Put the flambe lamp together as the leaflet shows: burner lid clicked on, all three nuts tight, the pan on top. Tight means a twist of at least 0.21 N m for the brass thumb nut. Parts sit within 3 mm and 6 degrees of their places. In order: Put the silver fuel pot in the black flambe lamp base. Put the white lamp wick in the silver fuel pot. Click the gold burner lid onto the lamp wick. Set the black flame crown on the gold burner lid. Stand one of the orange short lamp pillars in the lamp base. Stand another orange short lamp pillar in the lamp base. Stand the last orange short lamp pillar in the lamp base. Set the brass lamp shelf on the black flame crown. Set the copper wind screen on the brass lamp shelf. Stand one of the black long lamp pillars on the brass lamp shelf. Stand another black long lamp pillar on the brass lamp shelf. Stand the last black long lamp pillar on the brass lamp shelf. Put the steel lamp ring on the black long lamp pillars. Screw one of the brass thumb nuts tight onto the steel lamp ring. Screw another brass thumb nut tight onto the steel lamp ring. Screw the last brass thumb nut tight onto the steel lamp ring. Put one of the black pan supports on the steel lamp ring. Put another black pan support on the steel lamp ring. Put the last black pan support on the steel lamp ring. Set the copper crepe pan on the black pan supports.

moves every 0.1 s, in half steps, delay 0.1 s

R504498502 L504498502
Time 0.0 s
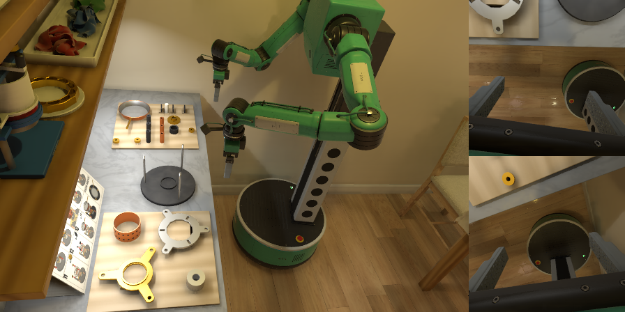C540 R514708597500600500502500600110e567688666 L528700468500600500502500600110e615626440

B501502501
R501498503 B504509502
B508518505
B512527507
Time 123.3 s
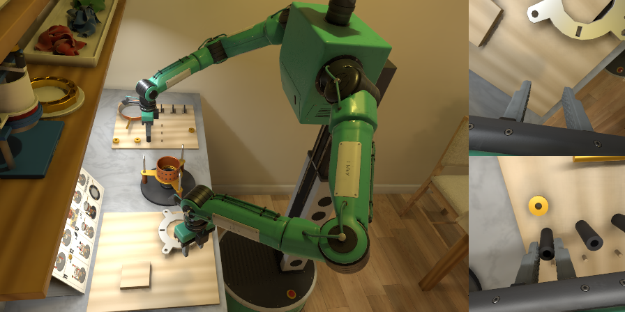C540 R444740553500600500485500599020e510661614 L506726398500600500578500562042e584644355

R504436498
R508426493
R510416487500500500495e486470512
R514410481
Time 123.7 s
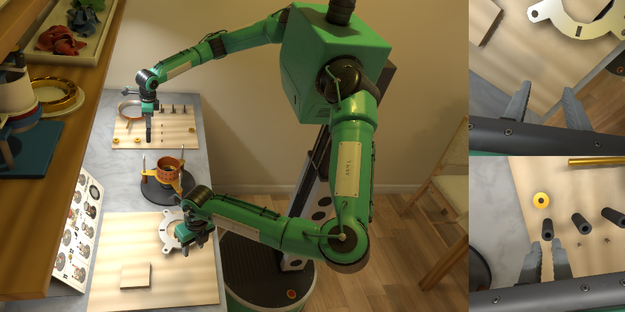C540 R445726551500600500485500599015e509656618 L506726398500600500578500562042e584644355

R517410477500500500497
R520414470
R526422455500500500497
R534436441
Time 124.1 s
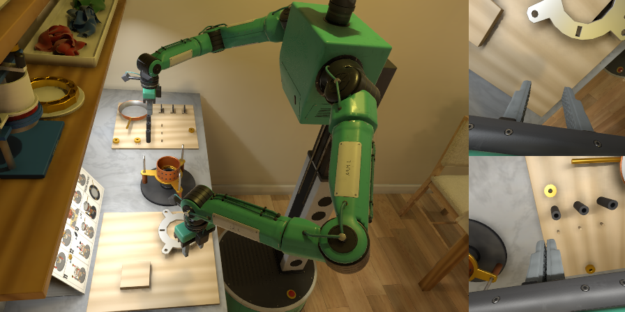C540 R448707545499600500485500599000e506651618 L506726398500600500578500562042e584644355

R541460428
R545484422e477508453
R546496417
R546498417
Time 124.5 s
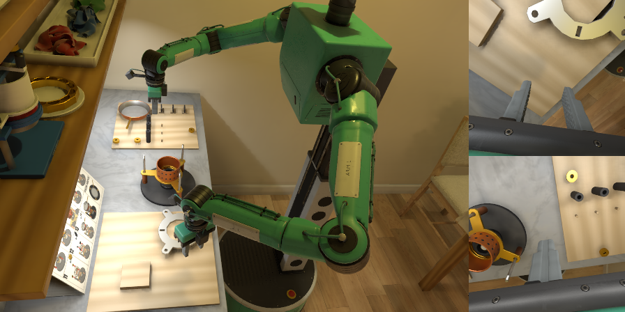C540 R457700529499600500485499599000e501653609 L506726398500600501578500562042e584644355

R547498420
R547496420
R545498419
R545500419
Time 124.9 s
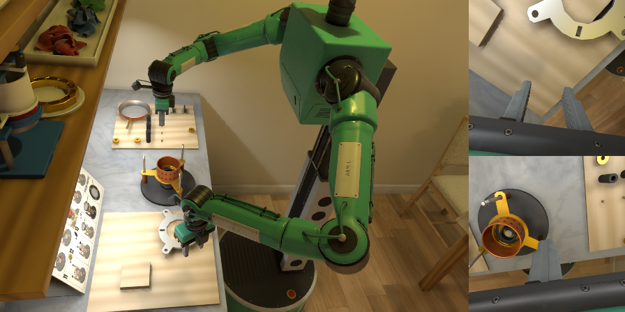C540 R466699510499600500485499599000e498657595 L506726398500600500578500562042e584644355

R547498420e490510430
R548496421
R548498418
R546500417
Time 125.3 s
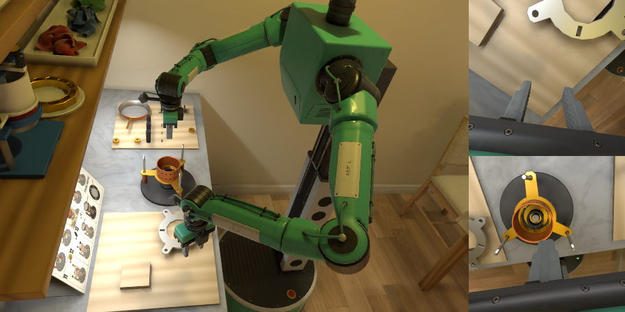C540 R476699492499600500485499599000e497660580 L506726398500600501578500562042e584644355

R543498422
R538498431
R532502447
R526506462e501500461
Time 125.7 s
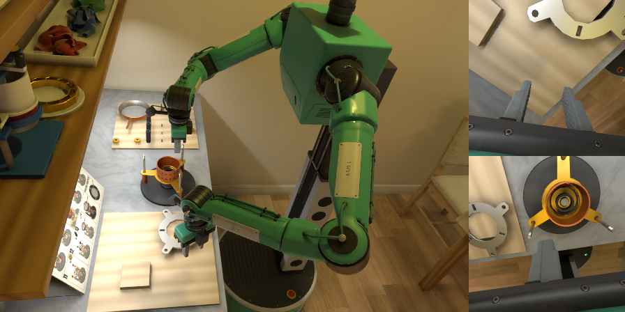C540 R485700475499600501485499599000e498662565 L506726398500600501578500562042e584644355

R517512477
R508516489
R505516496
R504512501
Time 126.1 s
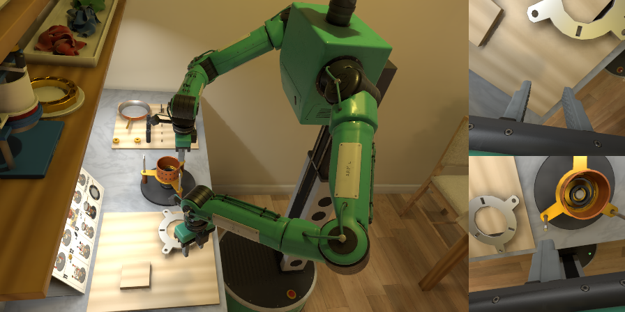C540 R488703470499600500485499599000e498662562 L506726398500600501578500562042e584644355

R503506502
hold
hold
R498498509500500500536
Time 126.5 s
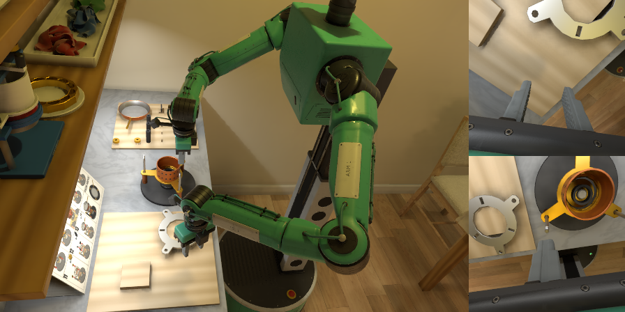C540 R488704470499600500485500599000e499663562 L506726398500600501578500562042e584644355

R493498517
R486498529
R480500540
R472502554
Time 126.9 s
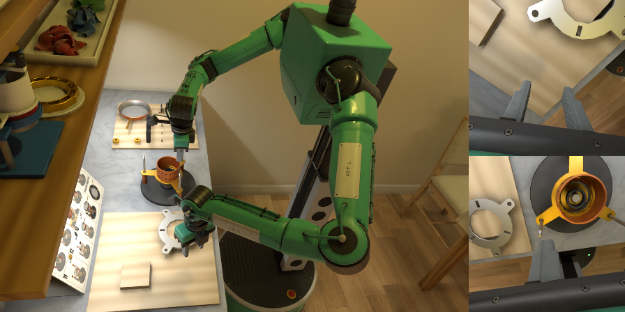C540 R485704475499600500485500599008e498663567 L506726398500600501578500562042e584644355

R461504566
R455504574
R453504580
R455504584e499484569
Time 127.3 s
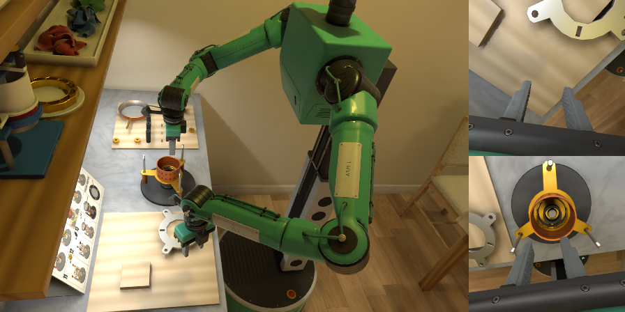C540 R475706491499600500485500599036e498661581 L506726398500600501578500562042e584644355

R455504584
R454504583
R454504583
R455502584
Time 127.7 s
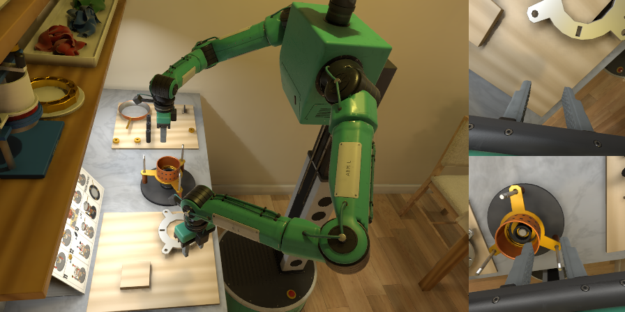C540 R463707511499600500485500599036e499658595 L506726398500600501578500562042e584644355

R455502584
R455506584
R455508581e508480546
R458514581
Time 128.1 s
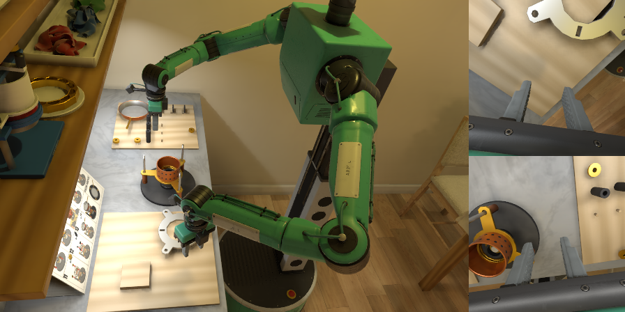C540 R454708526500600500485500599036e502655607 L506726398500600501578500562042e584644355

R459524582500500500500
R467536578
R473546570
R479560562
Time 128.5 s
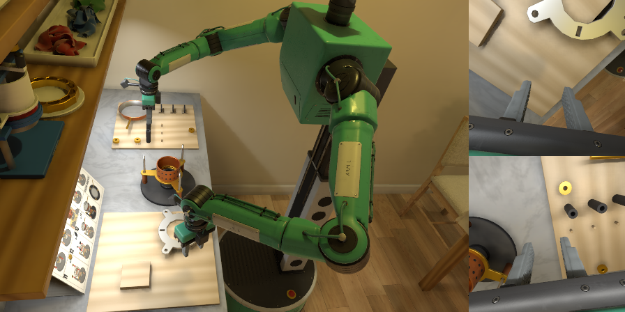C540 R446716543500600500485500599036e506654615 L506726398500600500578500562042e584644355

R484568553
R490570537
R495566524
R499554512
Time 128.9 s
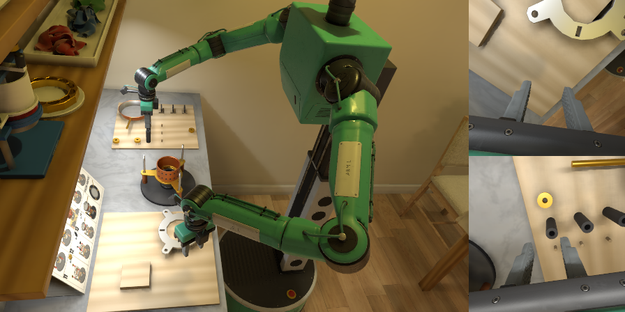C540 R443732551500600500485500599036e509658616 L506726398500600500578500562042e584644355

R502542507e500510490
R502534504
R500526503
R502520501
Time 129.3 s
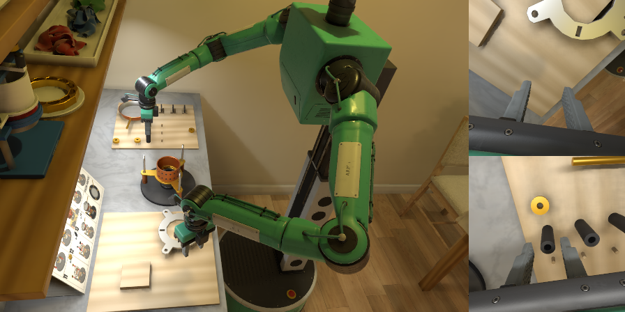C540 R443740552500600500485500599036e509660614 L506726398500600500578500562042e584644355

R502514501
hold
hold
hold
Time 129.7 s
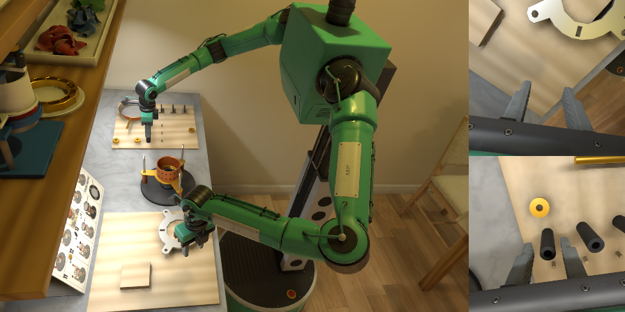C540 R443742552500600500485500599036e510661613 L506726398500600500578500562042e584644355

R502500504
R502500504500500500494
hold
R502498501500500500494
hold
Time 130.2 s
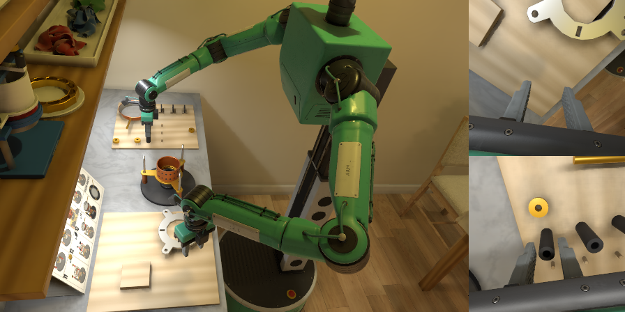C540 R443742553500600500485500599025e510661613 L506726398500600500578500562042e584644355

R502498501500500500494
hold
R502498501500500500494
hold
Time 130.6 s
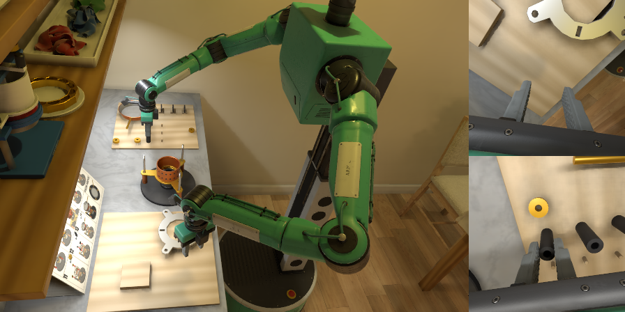C540 R443742553500600500485500599019e510661613 L506726398500600500578500562042e584644355

R503498502499500502494
R503496502
R502494501
R502490501
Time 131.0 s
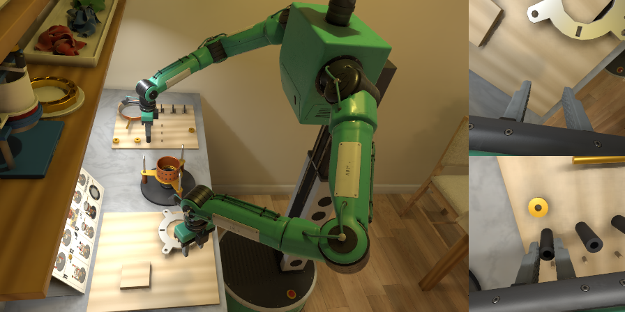C540 R443742553499600500485500599019e510661614 L506726398500600500578500562042e584644355

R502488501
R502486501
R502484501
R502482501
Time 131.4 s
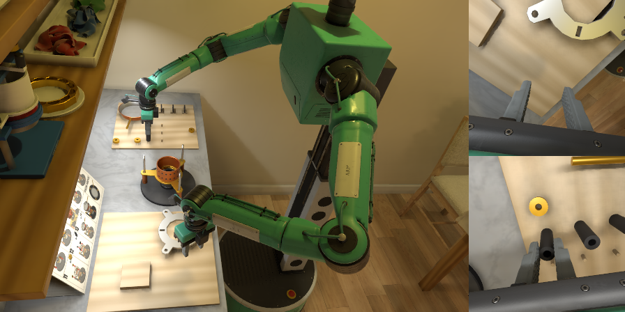C540 R443739553499600500485500599019e510660615 L506726398500600500578500562042e584644355

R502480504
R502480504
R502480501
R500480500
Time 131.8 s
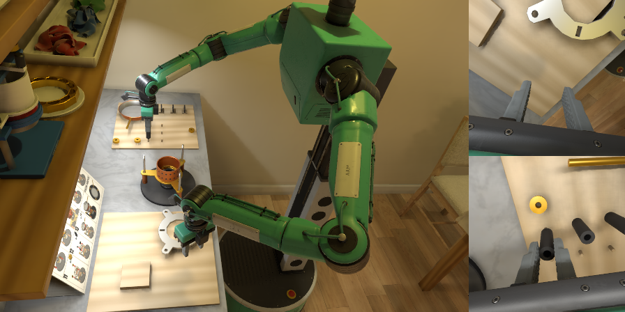C540 R443735553499600500485500599020e510659616 L506726398500600500578500562042e584644355

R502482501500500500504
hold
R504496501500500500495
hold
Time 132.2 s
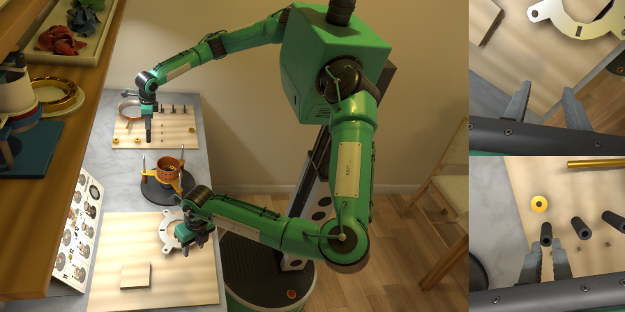C540 R443733553499600500485500599014e509658616 L506726398500600500578500562042e584644355

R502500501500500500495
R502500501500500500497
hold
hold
